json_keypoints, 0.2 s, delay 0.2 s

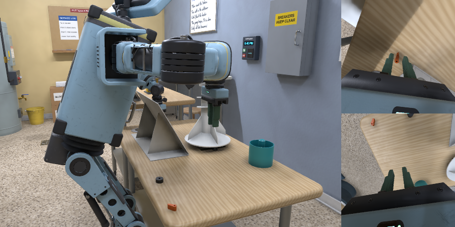R 314 -357 248, 0 0 -100, 6 100 0, 23. L 360 430 40, 0 0 -100, 41 -91 0, 25. Base. Camera -125 -1123 494, 34 91 -24, 94 -35 -1
{"right": {"points": [314.5, -356.4, 368.4, 312.8, -378.2, 248.4, 315.2, -335.1, 248.3]}, "left": {"points": [360.0, 429.5, 159.9, 369.0, 408.9, 39.9, 350.6, 450.2, 39.9]}, "base": [0.0, 0.0, 0.000]}

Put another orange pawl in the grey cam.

{"right": {"points": [268.5, -405.9, 309.1, 261.3, -427.5, 189.2, 276.2, -385.1, 189.1]}, "left": {"points": [360.0, 429.5, 160.0, 368.9, 409.1, 40.0, 350.7, 450.0, 40.0]}}
